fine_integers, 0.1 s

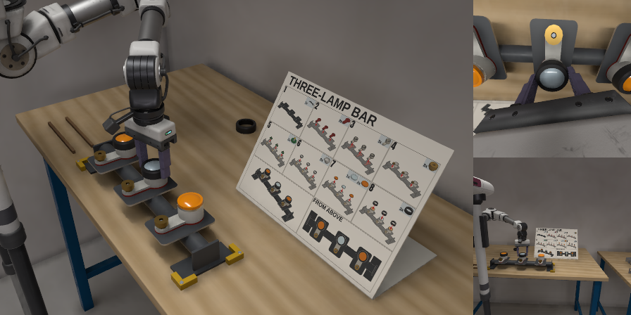R 415 -320 98, 0 -1 -100, -25 97 0, 58. Base. Camera 15 -1166 711, 50 68 -54, 80 -60 -1
41483,-31950,9771,3973,-31157,78,5796,0,0,0

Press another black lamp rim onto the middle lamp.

41432,-32036,9970,3966,-31109,-28,7197,-25,-15,0
